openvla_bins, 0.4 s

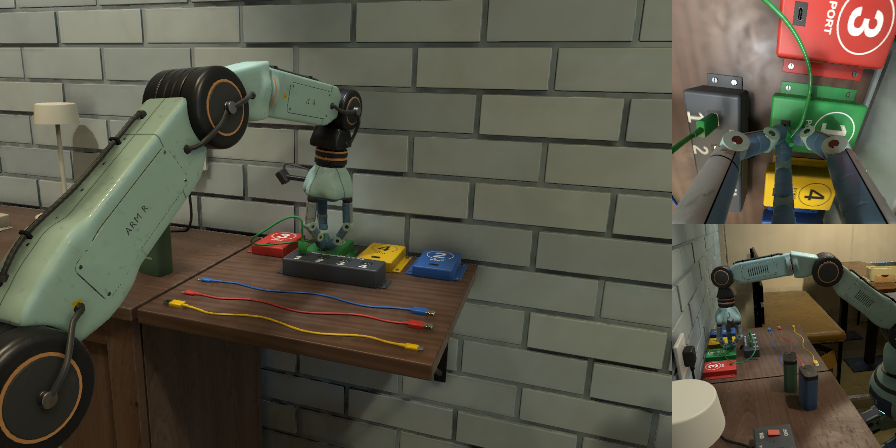R -24 34 1101, -9 95 29, 70 -14 70, 2, tips 0 -4 145, 3 11 146, -11 5 146. Base. Camera 1159, 1 -97 -26

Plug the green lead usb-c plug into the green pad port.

127 129 127 140 126 114 4 128 128 128 128 128 128 128 128 128 128 128 128
